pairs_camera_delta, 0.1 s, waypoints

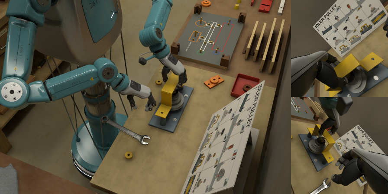R -16 35 1155, 4 67 74, 100 3 -7, 27, tips 16 26 124, 24 68 125, 6 68 125. L 107 -53 1252, -3 64 77, -94 -28 20, 25, tips 16 -25 125, 24 -65 126, 7 -65 125. Base. Camera 1899, -4 -67 -74

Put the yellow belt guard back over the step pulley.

R: position x=+0 y=+0 z=+0 rotation rx=+0.5 ry=+0.1 rz=+0.2 grip=+1 thumb thumb_x=+1 thumb_y=+0 thumb_z=-1 index index_x=+0 index_y=+1 index_z=+0 middle middle_x=+0 middle_y=+1 middle_z=+0 | L: position x=+0 y=+1 z=+1 rotation rx=+1.5 ry=-0.1 rz=-1.6 grip=-3 thumb thumb_x=+1 thumb_y=-2 thumb_z=+0 index index_x=+0 index_y=+2 index_z=+0 middle middle_x=+0 middle_y=+0 middle_z=+0 | base forward=+0 left=+0 turn_left=+0.0
